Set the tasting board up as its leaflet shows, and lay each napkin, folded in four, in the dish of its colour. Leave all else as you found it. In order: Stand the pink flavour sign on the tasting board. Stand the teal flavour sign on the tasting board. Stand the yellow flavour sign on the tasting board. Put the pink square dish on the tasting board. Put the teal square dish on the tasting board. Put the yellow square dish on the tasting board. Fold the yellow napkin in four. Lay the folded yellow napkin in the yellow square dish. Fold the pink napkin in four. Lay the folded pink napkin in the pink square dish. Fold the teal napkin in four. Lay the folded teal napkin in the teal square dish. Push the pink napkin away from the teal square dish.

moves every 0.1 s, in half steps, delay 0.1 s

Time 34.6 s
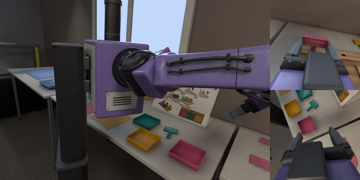C517 R598561380465577554583500555094e555505296 L445597605562534571576500434079e397554486

hold
hold
hold
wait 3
L500498500
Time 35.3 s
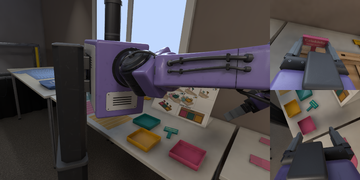C517 R598561380465577554583500555094e555505296 L445597605562534571575500434079e397553487

hold
L500496500
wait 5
L498500500
hold
hold
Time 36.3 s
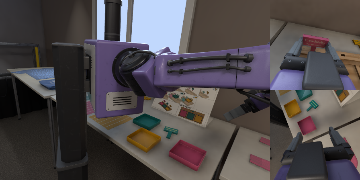C517 R598561380465577554583500555094e555505296 L445596605562534571575500434079e396553487

L500498502
L502494502
L502488500
L502482500
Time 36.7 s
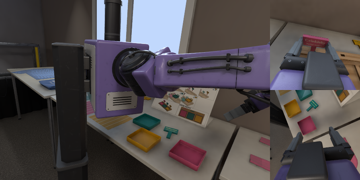C517 R598561380465577554583500555094e555505296 L445596605562535571575499434079e396553487

L500480498
L498482498
L498486498
L498490498
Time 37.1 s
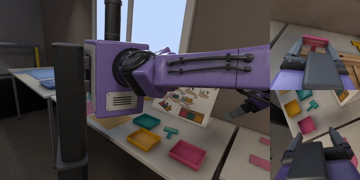C517 R598561380465577554583500555094e555505296 L445593605562534571575500434079e395551487

L498494500
hold
hold
hold
L500502500
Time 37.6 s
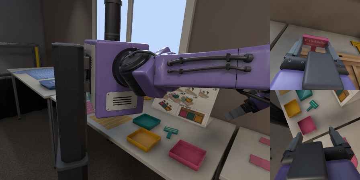C517 R598561380465577554583500555094e555505296 L444592605562534571575500434079e395550486

L500504500
L502508500
L502514500
L502516500
L502520498
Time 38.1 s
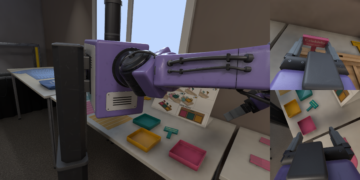C517 R598561380465577554583500555094e555505296 L445593605562534571575500434079e395551487

L500518498
L500518498
L498516500
L500516500
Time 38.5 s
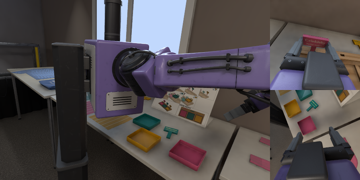C517 R598561380465577554583500555094e555505296 L445596604562534571575500434079e396553486

L500512500
L500514500
hold
hold
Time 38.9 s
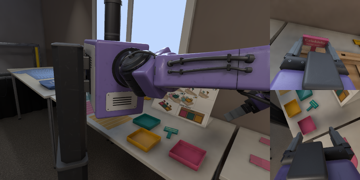C517 R598561379465577554583500555094e555505296 L444597604562533571576500434079e397555486

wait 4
L498512502
L500510502
L500508502
L500504502
L498502502
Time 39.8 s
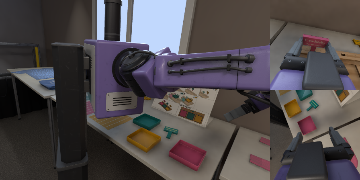C517 R598561380465577554583500555094e555505296 L444597604562533571575500434079e397554486

hold
L500500502
hold
hold
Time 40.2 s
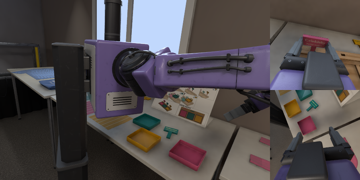C517 R598561380465577554583500555094e555505296 L444597605562534571575499434079e397554487

hold
L500500500500500500515
hold
hold
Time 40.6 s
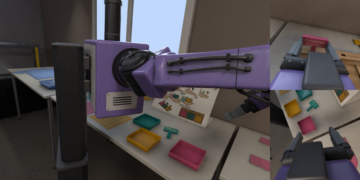C517 R598561380465577554583500555094e555505296 L444597605562534571575500434080e397553487

hold
hold
hold
hold
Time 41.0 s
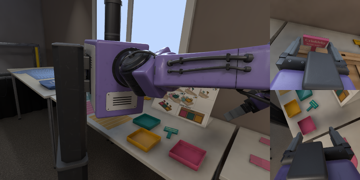C517 R598561380465577554583500555094e555505296 L444597605562534571575499434094e397553487

L495496495
L489490486
L476482472
L471476459e467466462
